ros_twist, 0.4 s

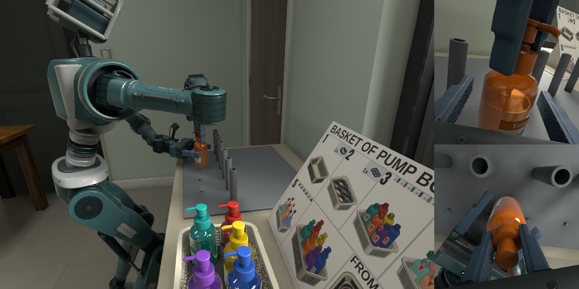R 335 -220 944, 0 0 -100, -12 -99 0, 31. L 339 -228 896, 51 -86 0, -86 -51 0, 80. Base. Camera -114 -1010 1241, 52 78 -34, 82 -57 -4

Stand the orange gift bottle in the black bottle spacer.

right_twist: {linear: {x: -0.003, y: -0.002, z: 0.048}, angular: {x: 0.00, y: 0.00, z: 0.00}}
right_gripper: {position: 0.000}
left_twist: {linear: {x: 0.000, y: 0.000, z: 0.000}, angular: {x: 0.00, y: 0.00, z: 0.00}}
left_gripper: {position: 0.080}
cmd_vel: {linear: {x: 0.000, y: 0.000}, angular: {z: 0.000}}
